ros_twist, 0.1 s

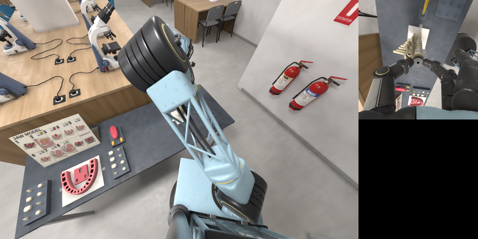R 680 302 396, 1 1 -100, -70 -71 -1, 20, tips 0 -23 175, 30 94 176, 0 20 177, -30 96 176. Camera 10 215 997, 54 9 -84, 16 -99 0

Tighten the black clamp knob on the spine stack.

twist: {linear: {x: 0.004, y: 0.000, z: 0.000}, angular: {x: 0.00, y: 0.00, z: -1.73}}
gripper: {position: 0.005}
thumb: {thumb_x: 0.000, thumb_y: 0.000, thumb_z: 0.000}
index: {index_x: 0.000, index_y: 0.000, index_z: 0.000}
middle: {middle_x: 0.000, middle_y: 0.000, middle_z: 0.000}
ring: {ring_x: 0.000, ring_y: 0.000, ring_z: 0.000}
